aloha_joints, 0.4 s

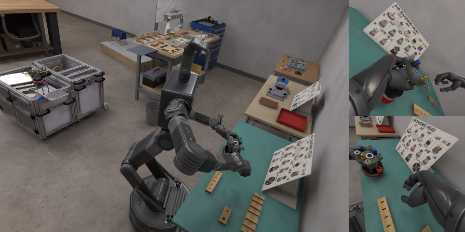R joints 120 72 -141 120 -78 23 -163, 383 -219 973, -18 39 -91, 91 42 0, 20, tips 15 29 124, 24 64 125, 6 65 125, -10 40 66, -22 39 59. L joints -10 21 -21 117 67 -20 36, 381 18 946, 16 -98 -9, -99 -16 0, 59, tips 11 -16 127, 26 -92 128, 2 -87 130, -13 -118 118, -31 -110 98. Torso joints 348. Base. Camera 105 -1127 1840, -9 82 -56, 97 21 14
[-0.168, 0.359, -0.372, 2.037, 1.163, -0.353, 0.631, 0.61, 0.011, -0.016, 0.127, 0.026, -0.092, 0.128, 0.002, -0.087, 0.130, -0.013, -0.118, 0.118, -0.031, -0.110, 0.098, 2.088, 1.251, -2.462, 2.097, -1.361, 0.402, -2.854, 0.21, 0.015, 0.029, 0.124, 0.024, 0.064, 0.125, 0.006, 0.065, 0.125, -0.010, 0.040, 0.066, -0.022, 0.039, 0.059, 0.348, 0.000, 0.000, 0.000]

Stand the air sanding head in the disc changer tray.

[-0.169, 0.360, -0.370, 2.042, 1.160, -0.354, 0.634, 0.45, 0.020, -0.049, 0.123, 0.025, -0.076, 0.129, 0.003, -0.071, 0.128, -0.013, -0.119, 0.118, -0.031, -0.110, 0.098, 2.089, 1.252, -2.464, 2.099, -1.366, 0.401, -2.849, 0.21, 0.015, 0.030, 0.125, 0.024, 0.064, 0.126, 0.006, 0.064, 0.126, -0.010, 0.040, 0.066, -0.021, 0.039, 0.059, 0.348, -0.001, 0.001, 0.006]
